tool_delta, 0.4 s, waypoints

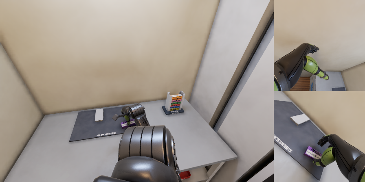R -69 584 542, -5 99 11, -40 -12 91, 59, tips 15 10 124, 23 84 126, 6 84 125, -10 40 66, -22 39 60. L -414 -98 -55, -29 59 75, 90 -10 43, 96, tips 15 12 123, 21 -106 124, 4 -106 125, -13 -107 122, -28 -104 102. Base. Head -79 33. Camera 1448, 0 55 83, 100 0 0

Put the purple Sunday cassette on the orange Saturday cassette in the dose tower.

R500496537500500501501t500499500i500501500m500501500r500500500l500500500 L500500500 B500500500 E500500
